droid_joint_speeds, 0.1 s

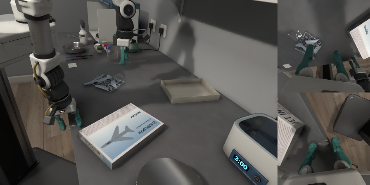R joints -30 60 11 123 35 -17 57, 294 26 772, 16 10 -98, -82 -53 -19, 39. L joints 3 30 -21 127 23 27 -28, 358 309 928, 0 0 -100, 26 -97 0, 51. Torso joints 716. Camera 660 -346 1215, -28 80 -53, 93 37 7

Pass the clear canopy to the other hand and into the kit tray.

[-0.01, 0.00, -0.01, 0.00, 0.01, 0.01, 0.00, 0.57, 0.00, 0.00, 0.00, 0.00, 0.00, 0.00, 0.00, 0.30, 0.000]
